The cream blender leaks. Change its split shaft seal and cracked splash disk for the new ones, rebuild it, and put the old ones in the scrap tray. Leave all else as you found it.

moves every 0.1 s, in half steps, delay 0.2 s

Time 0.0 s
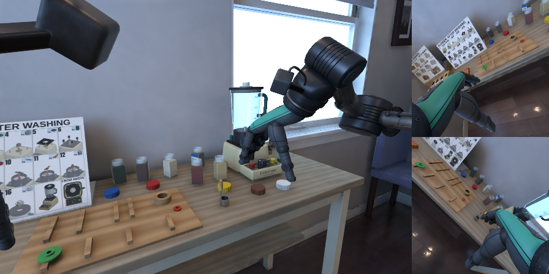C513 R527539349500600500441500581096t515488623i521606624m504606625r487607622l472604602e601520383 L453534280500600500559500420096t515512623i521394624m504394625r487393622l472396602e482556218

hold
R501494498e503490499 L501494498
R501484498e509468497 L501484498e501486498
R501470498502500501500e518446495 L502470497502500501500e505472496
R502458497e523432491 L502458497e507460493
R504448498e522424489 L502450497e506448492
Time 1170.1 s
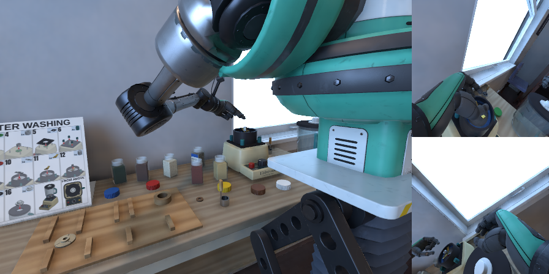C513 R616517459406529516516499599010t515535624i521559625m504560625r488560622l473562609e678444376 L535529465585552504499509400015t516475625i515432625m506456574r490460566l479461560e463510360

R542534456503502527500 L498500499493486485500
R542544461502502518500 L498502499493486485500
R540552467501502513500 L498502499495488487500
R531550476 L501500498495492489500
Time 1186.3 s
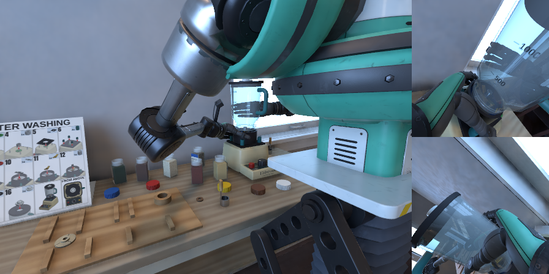C513 R542521470431500428428500569096t515480620i521609623m504609624r488607622l472599605e635482430 L537549466592537514515500401096t515521618i521385619m504384620r488384616l472387596e470522355

R499500502
R500502500
R500502500
R501502498
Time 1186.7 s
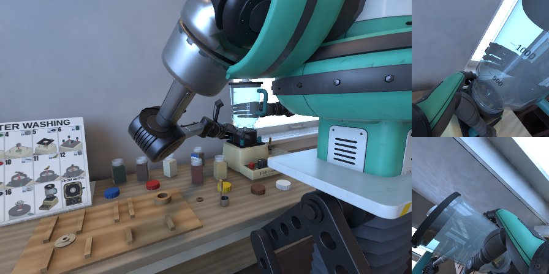C513 R541522470431500427427500569096t515480620i521609623m504609624r488607622l472599605e635483430 L537549466592537514515500401096t515521618i521385619m504384620r488384616l472387596e470522355

hold
hold
Rt498534505l500497502
hold
hold
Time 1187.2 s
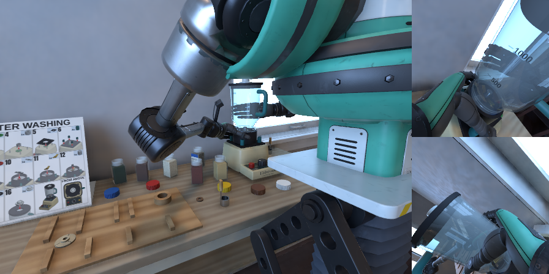C513 R541523470431500428428500569096t515480620i521609623m504609624r488607622l472599605e634483430 L537549466592537514515500401096t515521618i521385619m504384620r488384616l472387596e470522355

R500498500l499495502
hold
R498500499
R499502497i499460506l499500500
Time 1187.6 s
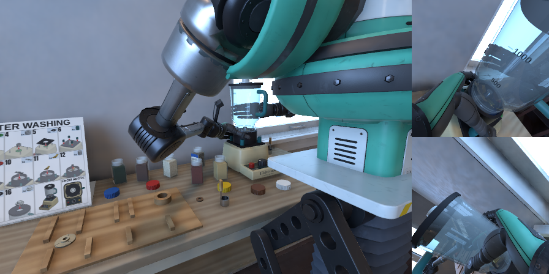C513 R541523471431500428428500569096t515480620i521609623m504609624r488607622l472599605e634483430 L537549466592537514515500401096t515521618i521385619m504384620r488384616l472387596e470522355

hold
R501500498
Rl500498501
R501500498
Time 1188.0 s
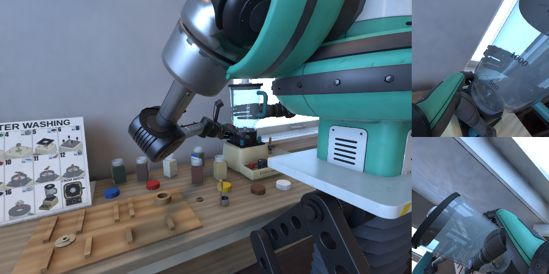C513 R541523470431500428428500569096t515480620i521609623m504609624r488607622l471600604e634484430 L537549466592537514515500401096t515521618i521385619m504384620r488384616l472387596e470522355

hold
R499500497
R498500499
hold
R500500500
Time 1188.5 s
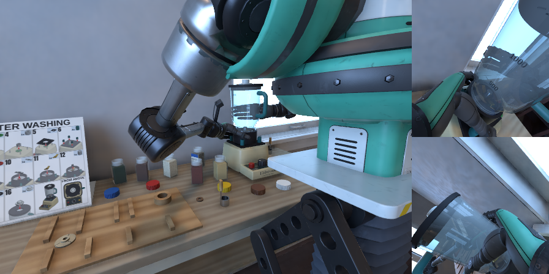C513 R541524470431500428428500569096t515480620i521609623m504609624r488607622l472600605e634484430 L537549466592537514515500401096t515521618i521385619m504384620r488384616l472387596e470522355

R501502498
hold
R501500498l501503498
R501500498
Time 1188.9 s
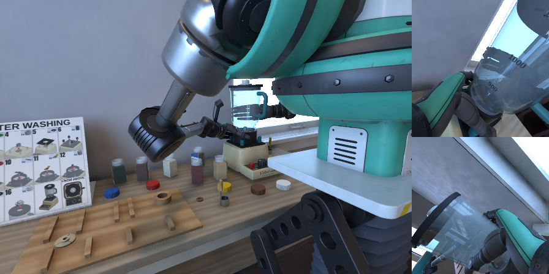C513 R541525470431500428428500569096t515480620i521609623m504609624r488607622l471600605e634484430 L537549466592537514515500401096t515521618i521385619m504384620r488384616l472387596e470522355

R500502500
Rl500503498
R499502497
R501498498
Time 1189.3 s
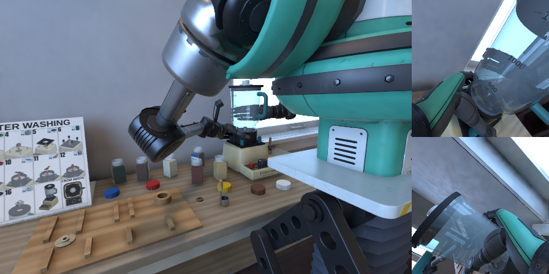C513 R542525471431500428428500569096t516480620i521609623m504609624r488607622l472603603e633485430 L537549466592537514515500401096t515521618i521385619m504384620r488384616l472387596e470522355

hold
hold
hold
hold
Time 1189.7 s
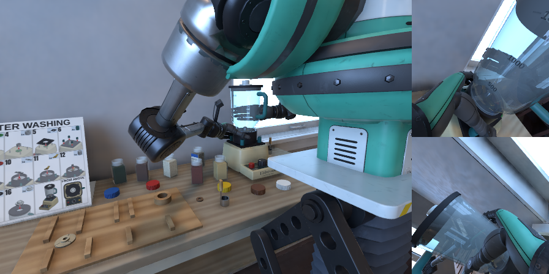C513 R542525471431500428428500569096t516480620i521609623m505609624r488607622l472605601e633485430 L537549466592537514515500401096t515521618i521385619m504384620r488384616l472387596e470522355

hold
R499498497 Lt500497502i500505503m500505503r500504503l500505504
Lt500491505i500510505m500511505r500510505l500510507
Lt500490506i500512506m500513505r500513505l500511507
Lt500492504i500512503m500512502r500512502l500509506
Lt500494502i500499500m500506501
Lt501492503i500501500m500501500r500502500l500495497
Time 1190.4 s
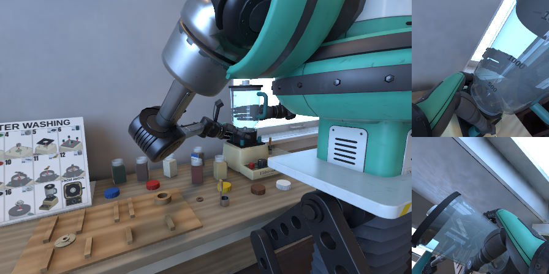C513 R541525471431500428428500569096t516480620i521609623m505609624r488607622l472605601e634485430 L537549466592537514515500401096t515515622i521393624m504396625r488396621l472398603e470522355

Lt501472505i500510503m500506501r500503501l499497498
Lt501454503i499524505m500512501r500505501l499499499
Lt502446500i499528505m500517501r500509501l499500500
Li499528505l500499500
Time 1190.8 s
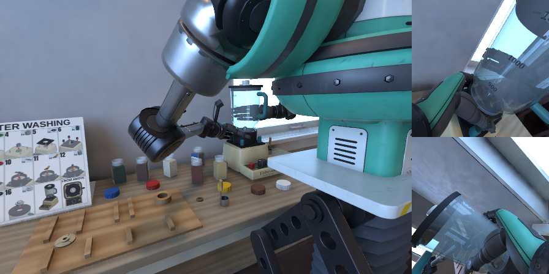C513 R541525471431500428428500569096t516480620i521609623m504609624r488607622l472605601e633485430 L537549466592538514515501401096t515511623i521394624m504397625r488398621l472396602e470522355

Lr500510501
Lr501509501l501501500
Ll500502501
hold
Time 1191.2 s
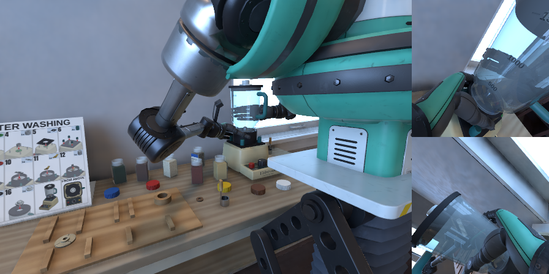C513 R541525471431500428428500569096t516480620i521609623m504609624r488607622l472605601e633485430 L537549466592537514515501401096t515510624i521395624m504397626r487399621l472396602e470522355

R501498496500504500500 Lr500508501l500499499
R503498495500512500500
R505498493500518500500
R505498493500522500500
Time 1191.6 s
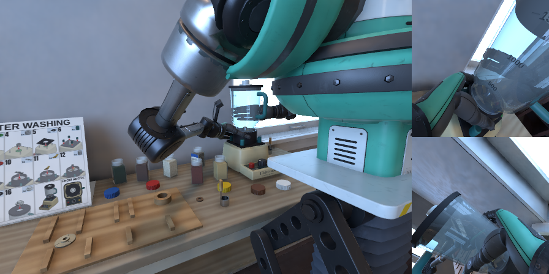C513 R542525470429500430430500571096t516480620i521609623m505609624r488607622l472605601e636484429 L537549466592537514515501401096t515510623i521395624m504397626r487399621l472396602e470522355

R506498492500524500500
R504498491500524500500 Lt501449500
R504498491500526500500
R504500491500528500500
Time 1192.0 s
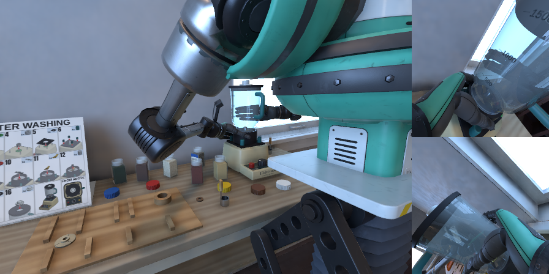C513 R542525470418500442442500582096t516480620i521609623m504609624r488607622l472605601e644484426 L537549466592537513514501401096t514510623i521395624m504397626r487399621l472395601e470522355

R504500491500530500500
R502498489500532500500
R502500489500532500500
R502500489499534502500
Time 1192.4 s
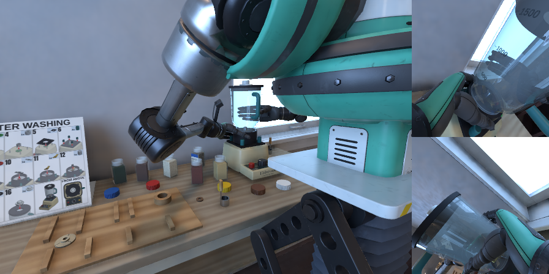C513 R543525469408500460460500592096t516480620i521609623m504609624r488607622l472605601e652486420 L537549466592537513514500401096t514510623i521395624m504397626r487399621l472395601e470522355

R501500488500534500500
R501498488500534500500
R499498487500534500500
R497498486500536500500
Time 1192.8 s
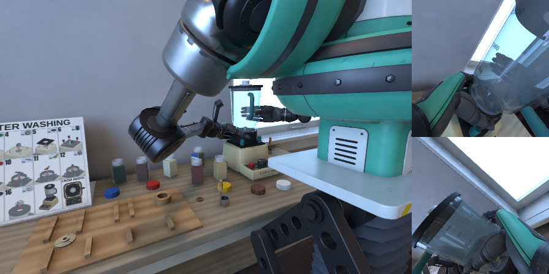C513 R544525468402500482482500598096t516480620i521609623m504609624r488606622l472605601e659491414 L537549466592537513514500401096t514510623i521395624m504397626r487399621l472395601e470522355

R497498486500536500500
R496498488500536500500 Lt502450500m500517500r501509502
R496498488500536500500
R496498488500536500500
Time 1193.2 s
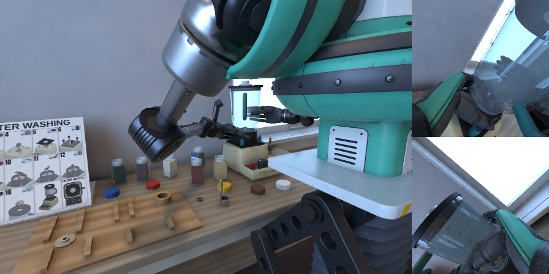C513 R544525467400500507507500600096t515480620i521609623m504609624r488606622l472605601e660495411 L537549466592537513514501401096t514510623i521395624m504397626r487399621l472395601e470522355

R495500489500536500500
R494500488500536500500e471524514
R494498488500536500500
R492498490500534500500
